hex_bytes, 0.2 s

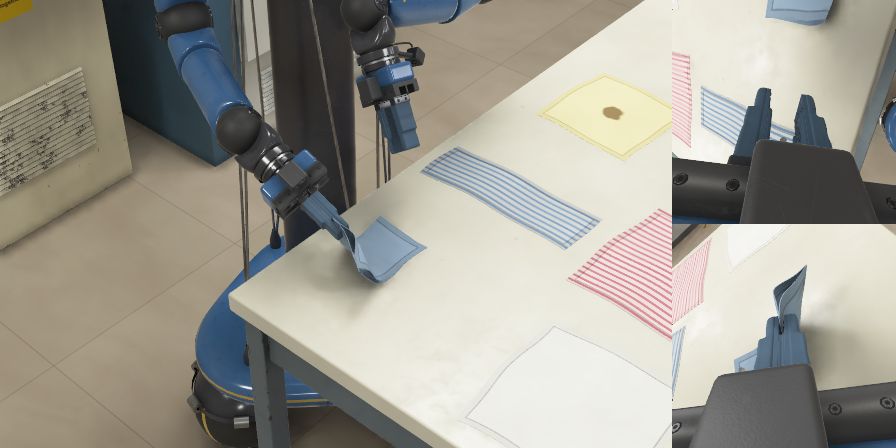R -26 1075 1278, 67 36 -65, -74 36 -57, 2. L 80 1052 1458, 26 78 -57, -55 61 57, 23. Camera 2015, -2 64 77, 100 3 0

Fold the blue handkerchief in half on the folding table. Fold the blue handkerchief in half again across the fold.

81B6EB82378B8303C8FFF7B97F37E5800800800C00
